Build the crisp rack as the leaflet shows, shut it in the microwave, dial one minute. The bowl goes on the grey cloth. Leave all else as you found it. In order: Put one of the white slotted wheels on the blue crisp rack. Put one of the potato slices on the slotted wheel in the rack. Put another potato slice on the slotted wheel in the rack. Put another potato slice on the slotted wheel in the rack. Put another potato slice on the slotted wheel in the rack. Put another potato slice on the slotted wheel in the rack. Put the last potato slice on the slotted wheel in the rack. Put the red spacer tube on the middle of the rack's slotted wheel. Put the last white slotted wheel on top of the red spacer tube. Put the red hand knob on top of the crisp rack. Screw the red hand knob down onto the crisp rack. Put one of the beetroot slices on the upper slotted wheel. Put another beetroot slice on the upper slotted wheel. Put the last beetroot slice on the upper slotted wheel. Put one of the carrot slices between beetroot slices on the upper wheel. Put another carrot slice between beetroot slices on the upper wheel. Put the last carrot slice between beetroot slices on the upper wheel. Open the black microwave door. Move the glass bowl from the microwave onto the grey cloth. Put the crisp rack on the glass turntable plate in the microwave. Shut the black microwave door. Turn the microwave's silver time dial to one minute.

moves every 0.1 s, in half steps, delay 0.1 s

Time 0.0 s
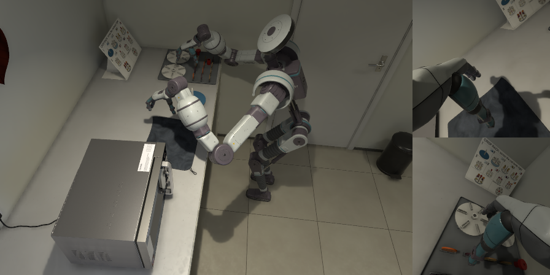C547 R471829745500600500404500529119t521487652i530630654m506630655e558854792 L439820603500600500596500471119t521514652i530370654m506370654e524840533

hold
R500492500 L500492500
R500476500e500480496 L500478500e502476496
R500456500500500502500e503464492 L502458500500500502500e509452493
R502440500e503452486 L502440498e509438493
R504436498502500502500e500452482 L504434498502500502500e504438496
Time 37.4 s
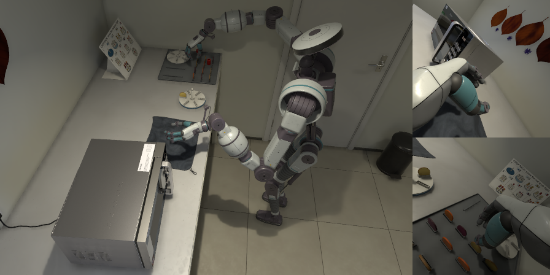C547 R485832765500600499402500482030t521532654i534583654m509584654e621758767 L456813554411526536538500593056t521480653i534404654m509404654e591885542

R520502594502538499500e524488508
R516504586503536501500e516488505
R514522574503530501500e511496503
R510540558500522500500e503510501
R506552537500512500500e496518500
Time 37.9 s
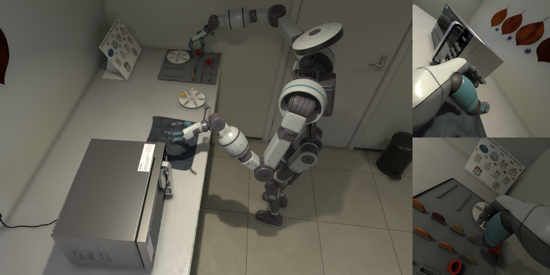C547 R489834784500600499400500509030t521532654i534583654m509584654e625756768 L456813554410526536538500593056t521480653i534404654m509404654e591885542

R502548517
R500532504
hold
hold
hold
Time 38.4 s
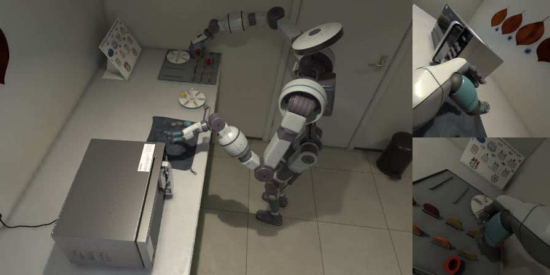C547 R489843788500600499401500512030t521532654i534583654m509584654e624760768 L456813554410526536538500593056t521480653i534404654m509404654e591885542

R502504499t500502499
R501518497t500506499i500497500m500497500
R501532497i500496500m500495500
R501538497t500504500i500495500
R502534499t500503500i500495500m500495500
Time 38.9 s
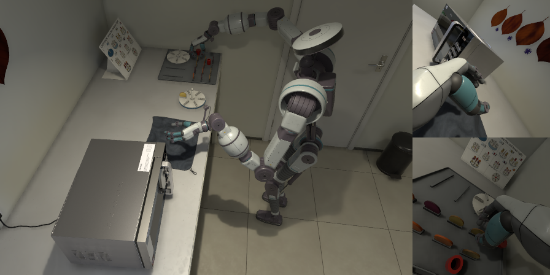C547 R490848787500600500401500512021t521538653i534579655m509579654e623762768 L456813554411526536538500593056t521480653i534404654m509404654e591885542

R500520500t500503500i500495500m500495500
Rt500503500i500495500m500495500
Rt500503500i500495500m500495500
Rt500503500i500495500m500495500
Rt500503500i500495500m500495500
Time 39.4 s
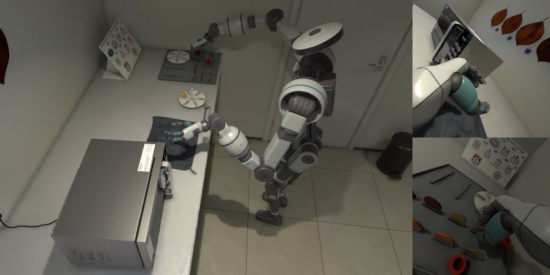C547 R489850787500600500401500512010t521542653i534572655m509572655e623763768 L456813554410526536538500593056t521480653i534404654m509404654e591885542

Rt500504500i500495500m500495500
Ri500495500m500495500
Rt500504500i500495500m500495500
Rt500501500i500499500m500499500
Rt501506498i499498498m500498498
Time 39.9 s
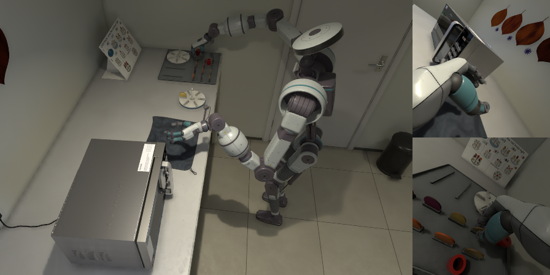C547 R489850787500600500401500512002t521544654i534566655m509567655e623763768 L456813554410526536538500593056t521480653i534404654m509404654e591885542

Rt501510496i499496497m500497497
Rt501511496i499495498m500495497
Ri499494498
Rm499495498
hold
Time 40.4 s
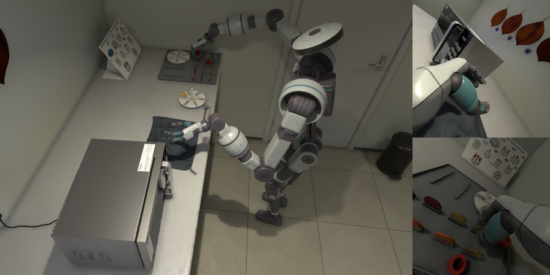C547 R489851787500600500401500512000t522547652i534567654m509567654e623763768 L456813554410526536538500593056t521480653i534404654m509404654e591885542

R502496499
R502480499
R502458499e507474501
R502430490
R501416477502496499500
R503432453502484499500
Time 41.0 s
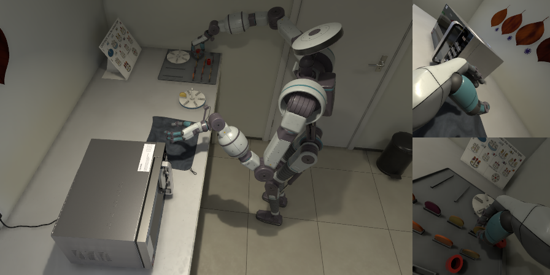C547 R490840786499600500401499512000t521547652i534566654m509567654e626757769 L456813554411526536538500593056t521480653i534404654m509404654e591885542

R503464428500470500500e510490502
R504492410499462498500e505502502
R504496401499460498500e503504501
R506502395499462498500e498510501
R506498395497462499500e493510499
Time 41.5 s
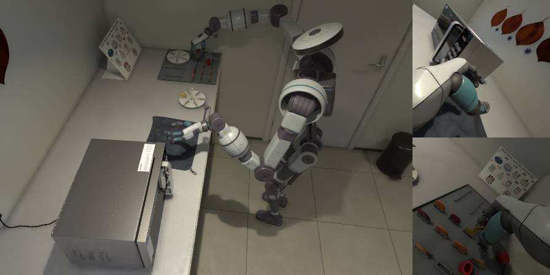C547 R491833766500600501401500484000t521547652i534566654m509567654e627756769 L456813554411526536538500593056t521480653i534404654m509404654e591885542

R506498395497460499500e489508497
R506500395497460499500e486508496
R505500393497460499500e481510494
R506502395497462499500e476512492
R506500400499462498500e473510492
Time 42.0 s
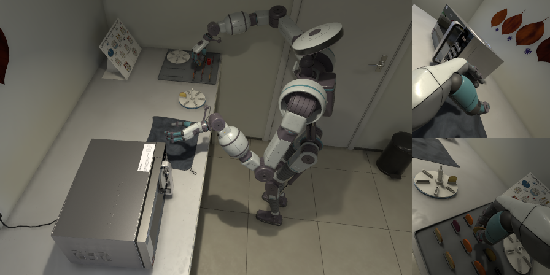C547 R493833739500600501413500452000t521547652i534566654m509567654e623758768 L456813554410526536538500593056t521480653i534404654m509404654e591885542

R506498404499462498500e469510489
R506500409497460499500e467512488
R505498411498460501500
R507504415499462498500
R505502411499464498500
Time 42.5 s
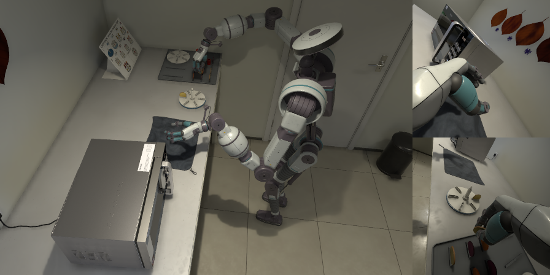C547 R494832715500600501434500425000t521547652i534566654m509567654e615761765 L456813554410526536538500593056t521480653i534404654m509404654e591885542

R505498402497466499500e458504479
R507500393497468499500e453498475
R507498390500468500500e449500472
R506498391500466500500e445506468
R506504395499462498500e440510464
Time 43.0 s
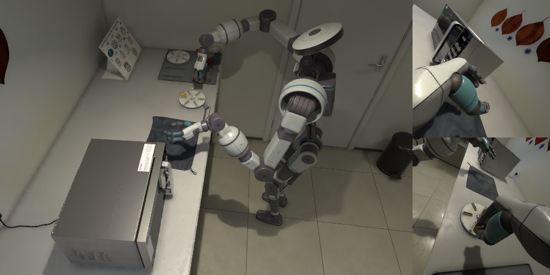C547 R496832689499600501460500408000t521547652i534566654m509567654e603762758 L456813554410526536538500593056t521480653i534404654m509404654e591885542

R504506401499462498500e439512462
R503526419500470500500e449520468
R503546442500480500500e463528477
R503548471e481526485
R503542492e492522493
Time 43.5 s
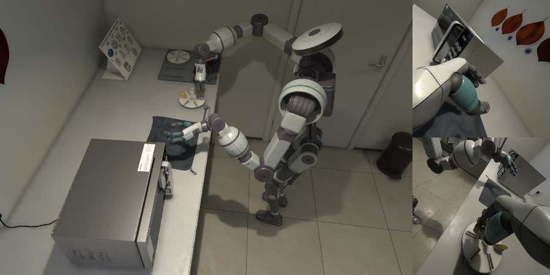C547 R497838668500600501485501401000t521547652i534566654m509567654e591767751 L456813554410526536538500593056t521480653i534404654m509404654e591885542

R501522502498500501500e499512498
hold
R498500501
hold
hold
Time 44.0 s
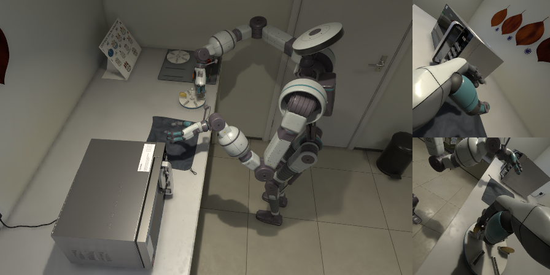C547 R497842668500600500485500401000t521547652i534566654m509567654e591768751 L456813554410526536538500593056t521480653i534404654m509404654e591885542

hold
R500502500
R500508500
R500512500500498500500
R500512500
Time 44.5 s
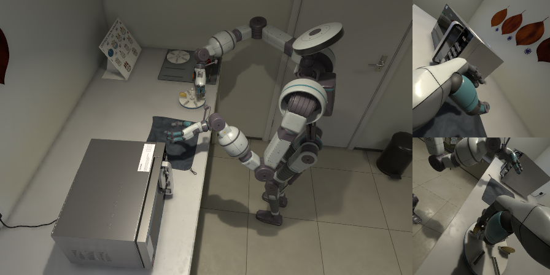C547 R497844668500600500485500401000t521547652i534566654m509567654e591769751 L456813554411526536538500593056t521480653i534404654m509404654e591885542

R502512499
R502512499
R500512500
R498510501
R500510500
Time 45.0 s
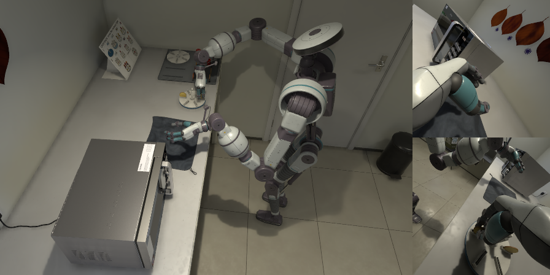C547 R497847668500600500486500401000t521547652i534566654m509567654e591771750 L456813554410526536538500593056t521480653i534404654m509404654e591885542

hold
R500502500
hold
hold
Rt501506499i499496499m500496498
Rt500501500i500499500m500499500
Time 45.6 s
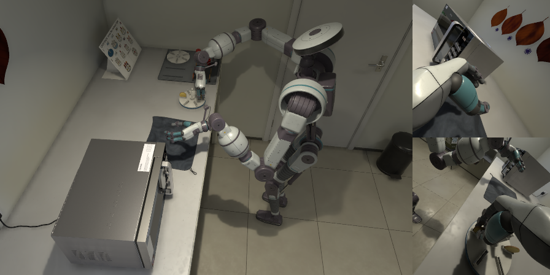C547 R497848668500600500486500401000t521547652i534566654m509567654e591772750 L456813554410526536538500593056t521480653i534404654m509404654e591885542

Rt500499500i500501500m500501500
hold
Ri500501500m500501500
Rt500499500i500501500m500501500
Rt500496500i500504500m500504500
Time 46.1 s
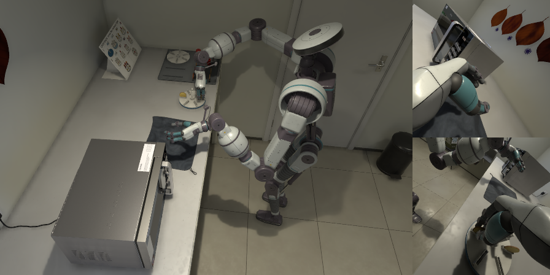C547 R497848668500600500486500401003t521545653i534568655m509568655e591772750 L456813554410526536538500593056t521480653i534404654m509404654e591885542

Rt500491500i500510500m500510500
Rt500488500i500513500m500513500
Ri500511500m500511500
hold
Rt500499501
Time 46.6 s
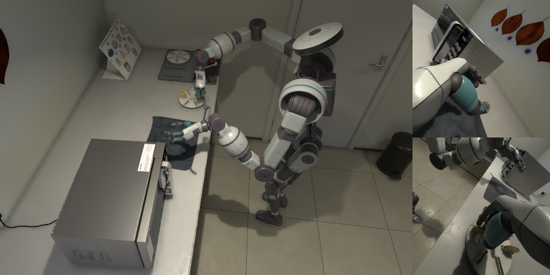C547 R497848668500600500486500401028t521533653i534581654m509582654e591772750 L456813554410526536538500593056t521480653i534404654m509404654e591885542

hold
hold
R500494500
R500476500e498482501
R499454503e504472503
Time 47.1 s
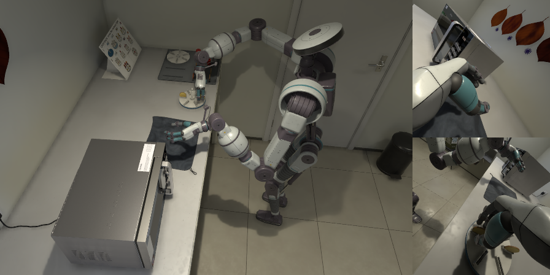C547 R497847668500600500486500401030t521533654i534583654m509583654e591770751 L456813554411526536538500593056t521480653i534404654m509404654e591885542

R498438517500508500500e515466510
R497438538500516500500e528466519
R497464563499528498500e540476529
R494488582499536498500e549486533
R490500593500540500500e553490533
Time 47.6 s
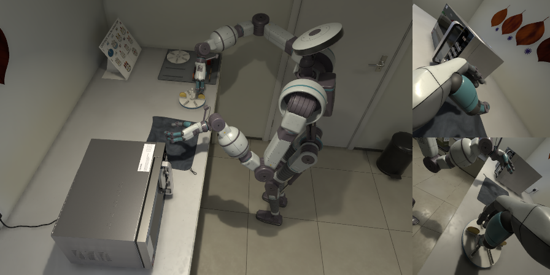C547 R496835677500600500472500404030t521533654i534583654m509583654e599763756 L456813554411526536538500593056t521480653i534404654m509404654e591885542

R490498596501540502500e553488531
R491498602500538500500e552488529
R491500607500538500500e551492528
R490494598501540502500e546488523
R490494584501540502500e541484517
